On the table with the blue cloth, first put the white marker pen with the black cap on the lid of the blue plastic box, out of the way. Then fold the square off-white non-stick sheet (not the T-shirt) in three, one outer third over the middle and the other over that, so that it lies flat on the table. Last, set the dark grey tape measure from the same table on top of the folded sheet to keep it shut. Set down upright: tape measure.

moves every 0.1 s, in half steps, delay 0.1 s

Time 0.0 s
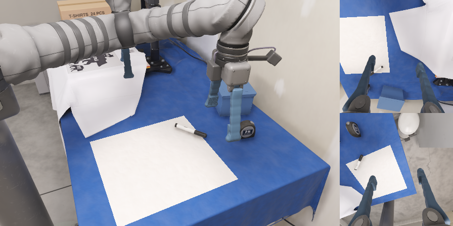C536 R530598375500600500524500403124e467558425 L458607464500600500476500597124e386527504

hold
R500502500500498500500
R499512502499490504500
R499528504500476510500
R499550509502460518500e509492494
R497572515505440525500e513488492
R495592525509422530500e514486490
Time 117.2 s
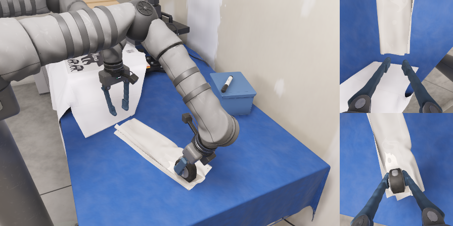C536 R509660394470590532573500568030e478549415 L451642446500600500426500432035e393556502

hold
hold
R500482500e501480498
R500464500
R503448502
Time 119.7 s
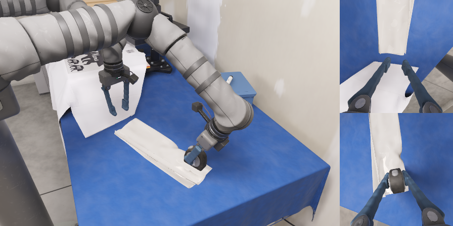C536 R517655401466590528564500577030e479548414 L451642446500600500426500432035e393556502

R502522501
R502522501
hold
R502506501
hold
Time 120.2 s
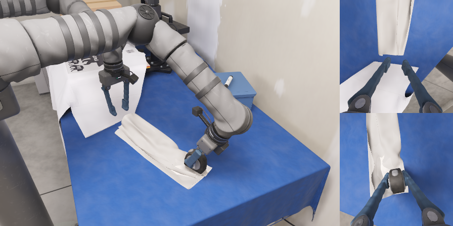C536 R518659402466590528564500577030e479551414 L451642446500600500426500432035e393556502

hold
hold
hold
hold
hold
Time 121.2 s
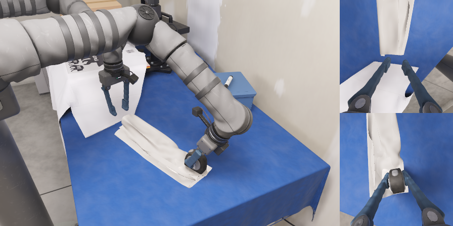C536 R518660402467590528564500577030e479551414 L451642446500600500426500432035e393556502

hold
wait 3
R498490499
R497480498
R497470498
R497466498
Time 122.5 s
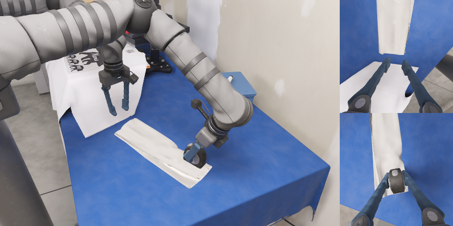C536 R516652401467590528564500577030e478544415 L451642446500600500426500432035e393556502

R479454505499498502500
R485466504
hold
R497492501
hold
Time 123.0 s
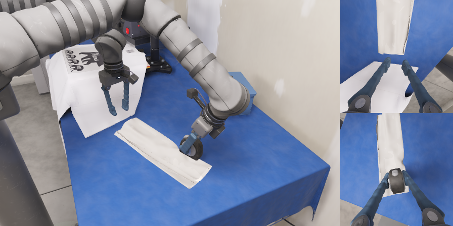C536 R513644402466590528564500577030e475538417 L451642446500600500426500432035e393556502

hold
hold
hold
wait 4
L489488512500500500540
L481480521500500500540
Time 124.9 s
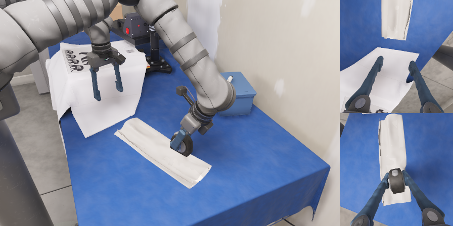C536 R504645408466590528564500577030e474528415 L439629459501600500426500432079e380548513

R432508543 L436434570
R431508545 L440440563
R431508545 L452450550
R430508542 L465464537
R430508542e447492532 L480478523
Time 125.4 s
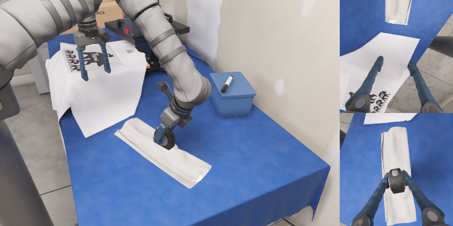C536 R490647417466590528564500577030e463526424 L426617472501600500426500432079e362538523

R433506542
R440506539
R450504531
R467504521
hold
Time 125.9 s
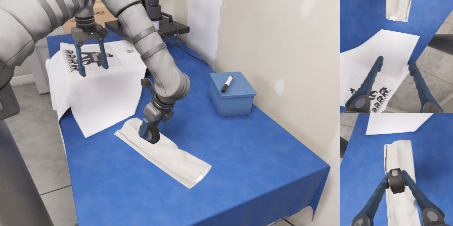C536 R477649425466590527564500577030e452526431 L425615475500600500426500432079e358536524

hold
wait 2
R500506500
R500512500
R500518500
R501520498
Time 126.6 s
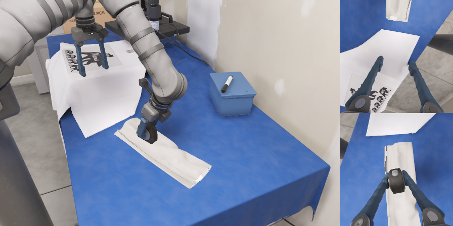C536 R476650426466590528564500577030e451526432 L425615474500600500426500432079e359536524

R501520498
R500520500
R500520500
R500520500
R500520500
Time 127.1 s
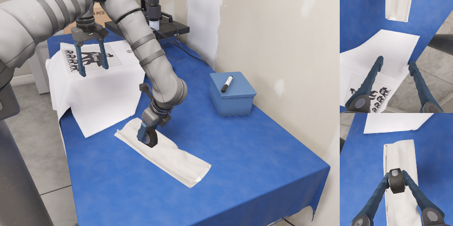C536 R476654426466590528564501577030e452530432 L425615474500600500426500432079e359536524

R500520500
R500520500
R500518500
R500512500501500498500
hold
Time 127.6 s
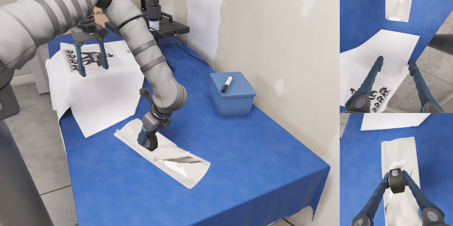C536 R476659426466590528564500577030e453534432 L425615474500600500426500432079e359536524

hold
hold
R500500500
hold
hold
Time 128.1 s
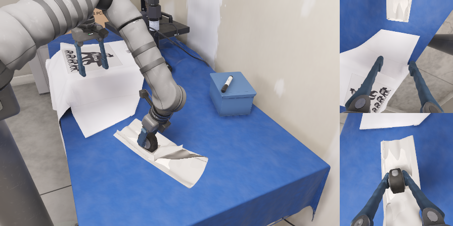C536 R476660426466590528564500577030e453534432 L425615474500600500426500432079e359536524

hold
hold
hold
hold
hold
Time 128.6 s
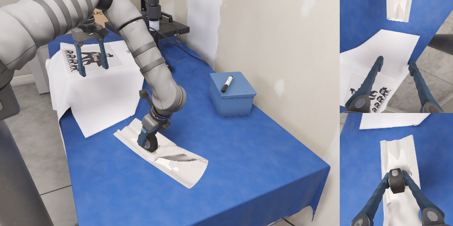C536 R476660426466590528564500577030e453535432 L425615474500600500426500432079e359536524

hold
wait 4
R500492500
R500486500
R500480500
R500478500
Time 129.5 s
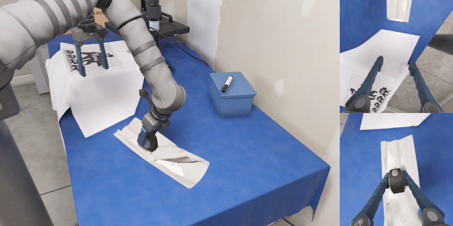C536 R476658426466590528564500577030e453534432 L425615474500600500426500432079e359536524

R500478500
R501476498
R501474498
R501472498
R503464499
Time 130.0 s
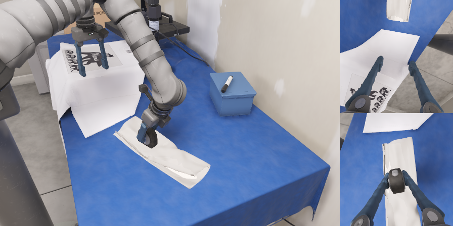C536 R476654426467590528564500577030e452530432 L425615474500600500426500432079e359536524

R504456498
R503452495
R503452495
R502466497
hold
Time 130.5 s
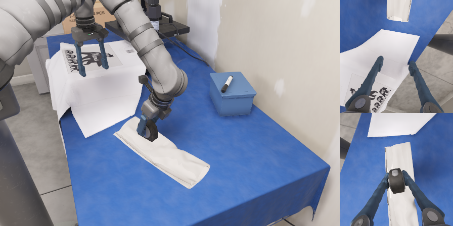C536 R477645425467590528564499577030e449524432 L425615474500600500426500432079e359536524

R501494498499500502500
hold
hold
hold
hold
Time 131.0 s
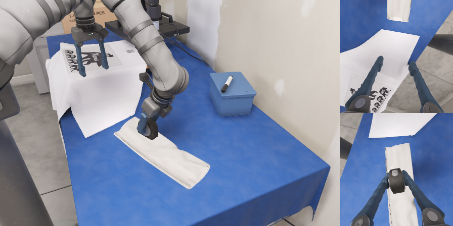C536 R477644425466590528564500577030e449523431 L425615474500600500426500432079e359536524

hold
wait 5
R516500484e523498487
R535502466e545500477
R555506448500498500500e567506465
R566508438
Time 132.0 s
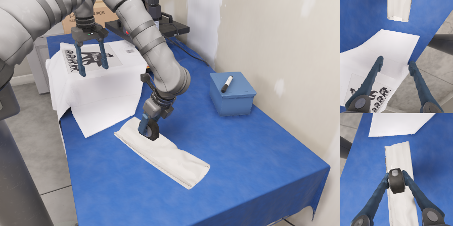C536 R479644423466590528564500577030e452522430 L425615475500600500426500432079e359536524

R570508432
R571508430501498498500
R573508428e561532464
R569508431498496499500e547548476
R562508441498496499500e535554487
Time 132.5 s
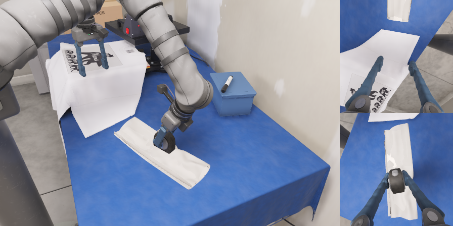C536 R493646409465590528563500578030e467526421 L425615474500600500426500432079e358536524

R549510453e529544486
R534514467
R521516480
R512516489
R507518493e502528504
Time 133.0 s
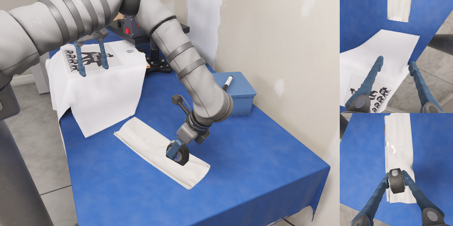C536 R503649400465590527561500579030e474535418 L425615474500600500426500432079e359536524

R503518495e497534508
R501520498e495536511
R500520500
R502520501
R500522500
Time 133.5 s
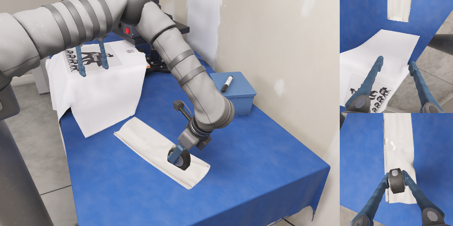C536 R504653399465590527561500579030e474541419 L425615474500600500426500432079e359536524

R500522500
R500522500
R500520500
hold
R500506500
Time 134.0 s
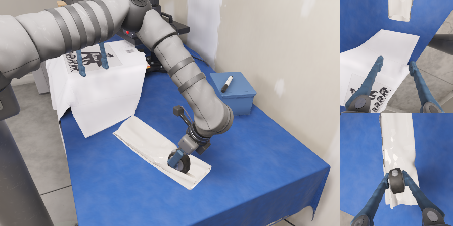C536 R504658399465590527561500579030e474545419 L425615474500600500426500432079e359536524

hold
hold
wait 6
R501500498
R501502498
R501504498
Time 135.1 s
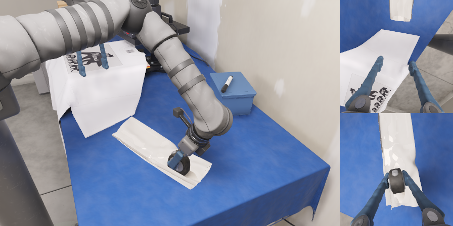C536 R504658399465590527561500579030e474546419 L425615474500600500426500432079e359536524

R500504500
hold
hold
hold
hold
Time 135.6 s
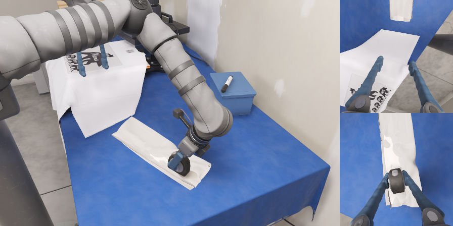C536 R504659399465590527561500579030e475546418 L425615474500600500426500432079e359536524

R500500500500500500521
hold
hold
hold
hold
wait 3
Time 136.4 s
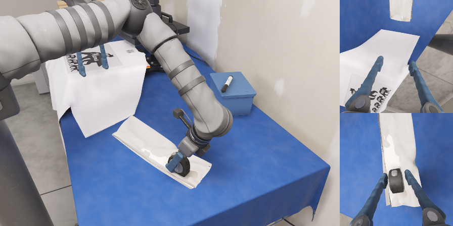C536 R504659399465590527561500579052e475546418 L425615474500600500426500432079e359536524

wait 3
R506486494
R511470491
R518456488
R519452486
R522450488
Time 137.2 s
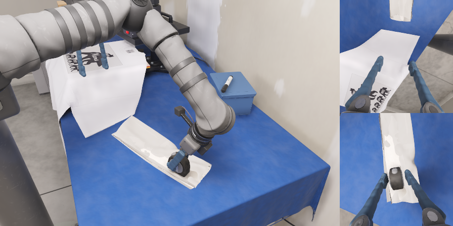C536 R505656398465590527561500579052e475544418 L425615474500600500426500432079e359536524

R526452491
R534452496
R543452500
R561448513
R580442521
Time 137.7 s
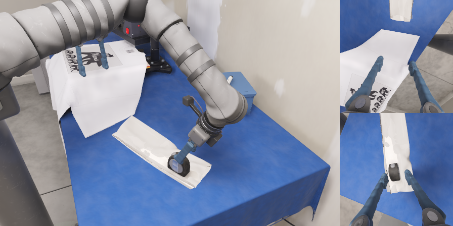C536 R511645396465590527561500579052e477537415 L425615474500600500426500432079e359536524

R596436529
R603434533
R603434533
R597438532
R581448526
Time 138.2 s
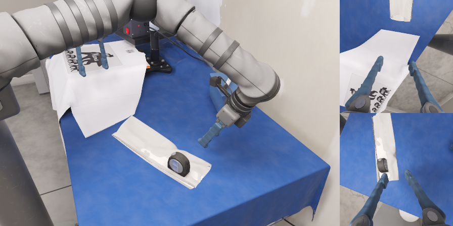C536 R530632402465590526561501579052e483536408 L425615474500600500426500432079e358536524

R563460518
R538476511
hold
hold
hold
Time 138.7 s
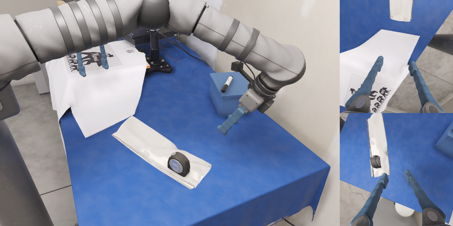C536 R543624405465590526561501579052e488537401 L425615474500600500426500432079e359536524

hold
L516514487500498500460
L535528473500496500460
L562548455500492500460
L580562443500490500500
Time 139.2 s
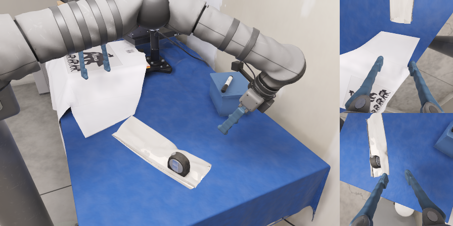C536 R543624405465590527561500579052e488537401 L428617472500600500427500431076e361537523

L591570433500488500460
L596574430501488498469
L599574429501488498500
L598574431499488497500
L586570437499488497500
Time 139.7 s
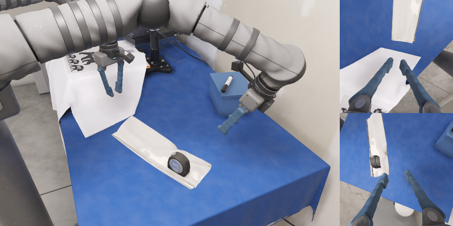C536 R543624405465590527561500579052e488537401 L447632458499600500433499426009e383547511

L574564448499490497500
L557558459
L546556468
L532552478
L522548488
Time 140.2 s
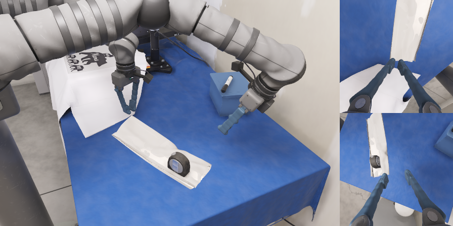C536 R543624405465590527561500579052e488537401 L461645448499600500437499422008e396557498

L514538497
L509534504
L507528507
L505528511
L505526511
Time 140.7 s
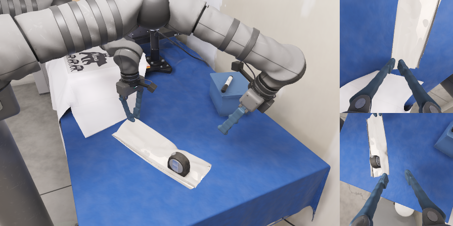C536 R543624405465590527561500579052e488537401 L463653448499600500437499422008e398563495

L504526512
L504526512
L504526512e496524499
L504526512
L503524509
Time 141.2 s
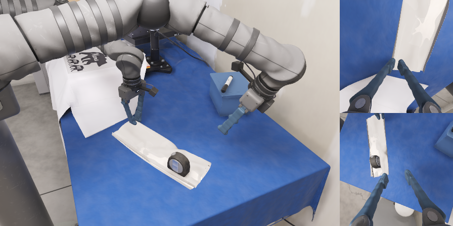C536 R543624405465590527561500579052e488537401 L464658451500600500437499422008e398567494

L503522509
L503522507
L502516504
hold
hold
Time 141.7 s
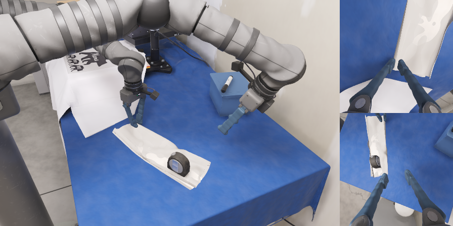C536 R543624405465590527561500579052e488537401 L465663452500600500437499422008e397570494

hold
hold
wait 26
L500492500
L499486502
L499480502
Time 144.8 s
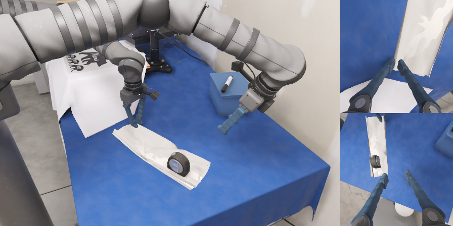C536 R543624405465590527561500579052e488537401 L465663452500600500437500422008e397570494

L498480503
L496480502
L496480502
L495480504
L494478506
